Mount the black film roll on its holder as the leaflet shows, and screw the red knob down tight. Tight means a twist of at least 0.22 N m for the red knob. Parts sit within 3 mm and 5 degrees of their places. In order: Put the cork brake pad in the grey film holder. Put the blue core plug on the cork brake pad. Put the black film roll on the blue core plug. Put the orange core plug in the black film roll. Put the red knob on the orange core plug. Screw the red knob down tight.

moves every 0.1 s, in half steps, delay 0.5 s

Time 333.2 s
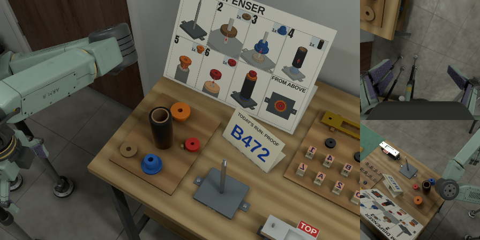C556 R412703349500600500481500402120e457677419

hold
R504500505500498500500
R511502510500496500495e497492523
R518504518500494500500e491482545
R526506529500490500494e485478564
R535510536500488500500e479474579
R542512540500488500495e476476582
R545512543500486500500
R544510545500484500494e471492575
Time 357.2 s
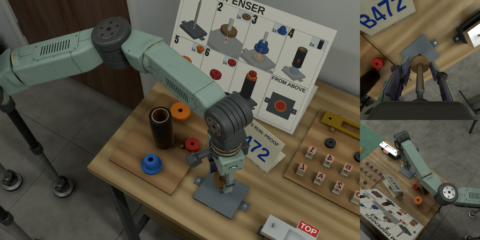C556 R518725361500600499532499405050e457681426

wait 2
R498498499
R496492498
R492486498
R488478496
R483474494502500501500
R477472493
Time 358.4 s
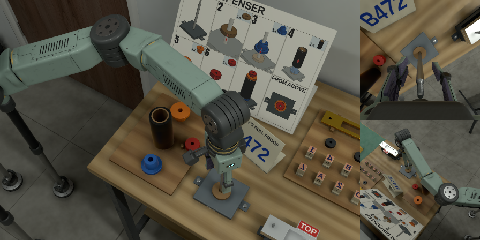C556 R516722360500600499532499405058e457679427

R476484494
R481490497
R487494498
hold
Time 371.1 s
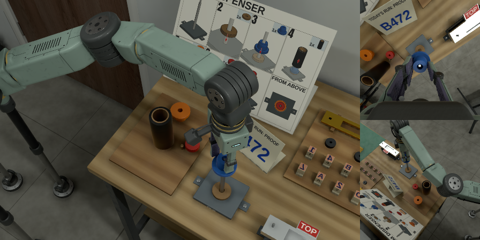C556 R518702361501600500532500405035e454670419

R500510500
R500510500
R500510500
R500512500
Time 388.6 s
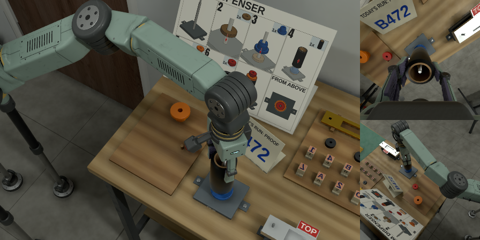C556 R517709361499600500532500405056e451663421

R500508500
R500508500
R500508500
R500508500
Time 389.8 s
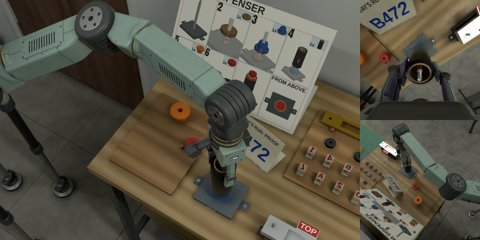C556 R517715361500600500532500405056e452665422

R500504500
R500504500
R500504500
R500506500
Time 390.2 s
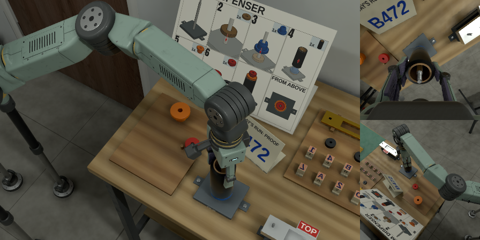C556 R517716361500600500532500405056e452666422

R500508500
R498510499
R500500500
hold
hold
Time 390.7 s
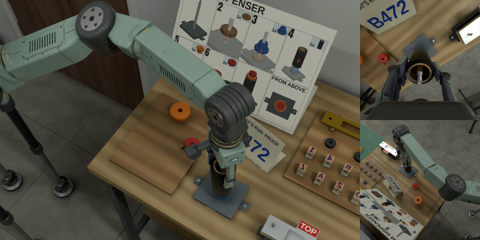C556 R517717361500600500532500405056e453666423

hold
hold
R500500500500500500515
R500500500500500500514
hold
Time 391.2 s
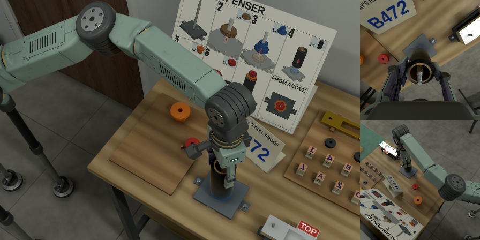C556 R517717361499600500532500405056e453666423

hold
hold
hold
hold
hold
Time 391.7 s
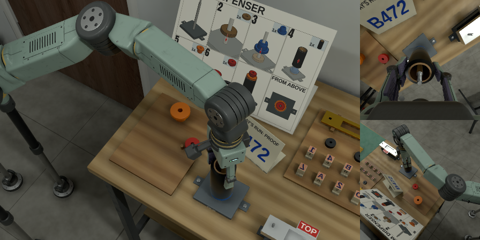C556 R517717361500600500532500405062e453666423

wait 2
R500496500500500500505
R500490500
R500482500
R500472500500500500497
R500462500
R500458500
R495458497
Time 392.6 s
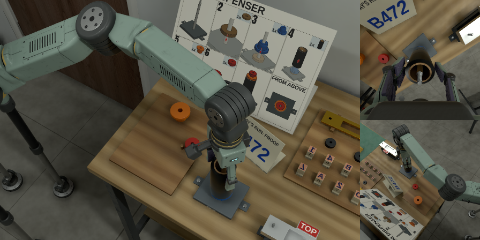C556 R517716361500600500532500405071e453666423

R488458496
R483462498
R480466499
R480476499
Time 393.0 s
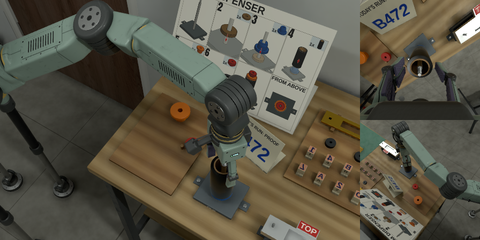C556 R517710361500600500532500405072e452664421

R484484501
R491490500
hold
hold
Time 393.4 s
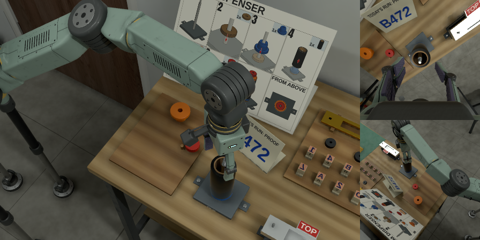C556 R515701360500600500532500405072e450660420

hold
R495502509500500500503
R492504520
R487504534e499508545
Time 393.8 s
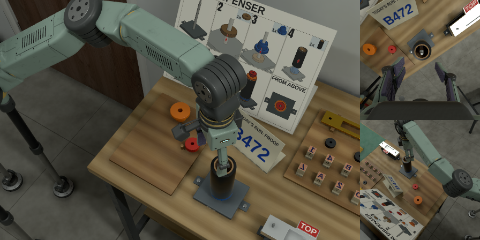C556 R512697360500600500532500405072e449657421

R483504543500500500495
R477506553e491506565
R473506561e490514571
R474510563
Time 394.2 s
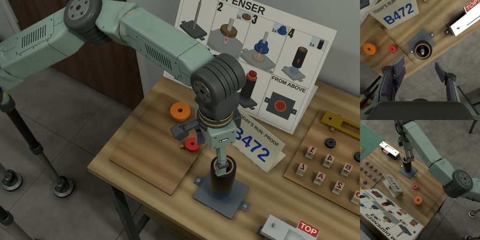C556 R511697361500600500532500405073e448657422

R478514561
R481520558
R485526555
R485530555
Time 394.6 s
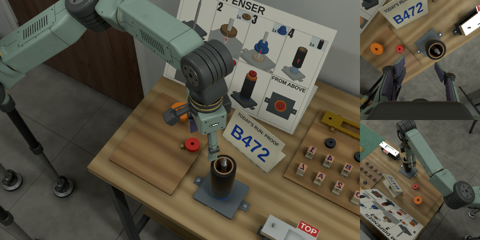C556 R507698371500600500532500405070e447658434

R484530553
R483532554
R483532554
R482532556
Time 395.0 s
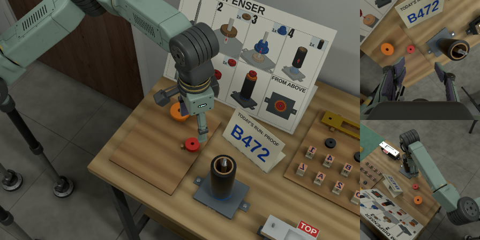C556 R502702385500600500532500405070e443660449

R484532557
R484532557
R484532557
R485538551
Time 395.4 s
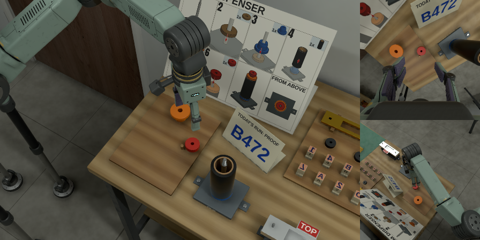C556 R498709397500600500532500405070e438663460

R488544541
R492548529
R494544520
R495536513
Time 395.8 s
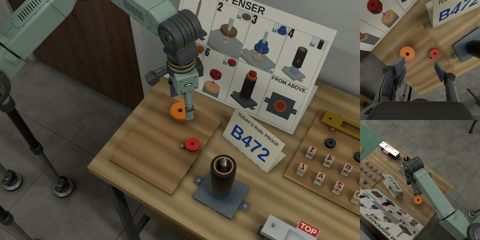C556 R495716409500600500532500405070e432667471

R495524509
R498512504
hold
hold
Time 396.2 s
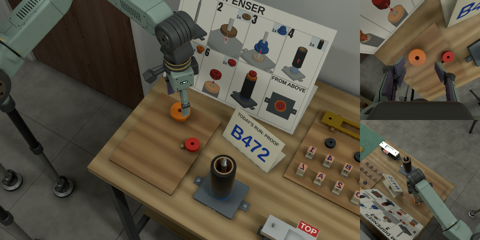C556 R492726417500600500532500405070e427671479

hold
R500504500
R500508500500500500503
R500512500500500500503
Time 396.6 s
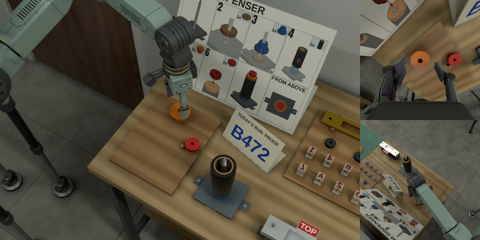C556 R492730419500600500532500405070e426674481

R500514500500500500496
R500518500
R500520500
R500518500
R500516500
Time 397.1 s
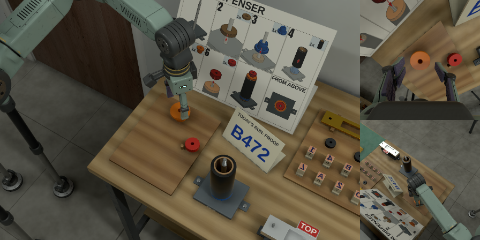C556 R492732419500600500532500405073e426675481

R500512500
R500508500
R500504500
hold
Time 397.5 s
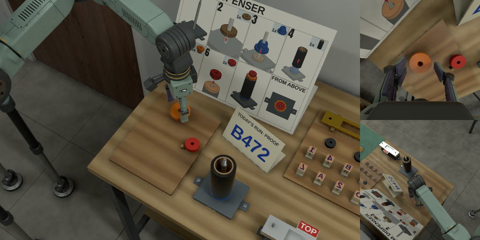C556 R492736419500600500532500405067e427676481

hold
R500500500500500500480
hold
hold
